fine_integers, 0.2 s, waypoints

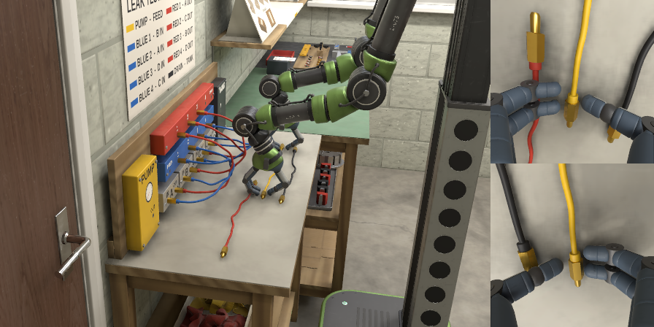R 428 -159 860, 7 0 -100, 100 2 7, 21, tips 0 -18 127, 12 20 131, -12 20 130. L 429 211 859, 6 0 -100, -100 -4 -6, 21, tips 0 18 127, 12 -20 130, -12 -20 130. Base. Camera 191 1701 1614, 18 -90 -40, -98 -20 2
42777,-15934,85971,21654,22093,773,2126,0,-1821,12735,1151,2018,13050,-1152,2012,13044,42929,21144,85906,-22270,21492,-687,2103,0,1790,12683,1151,-2027,13035,-1152,-2020,13040,0,0,0

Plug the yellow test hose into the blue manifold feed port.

42824,-15952,85543,21664,22096,755,2298,0,-1923,13001,1151,1811,13049,-1151,1807,13048,42854,21239,85393,-22277,21487,-677,2306,0,1951,12989,1152,-1816,13033,-1152,-1815,13044,-2,4,1
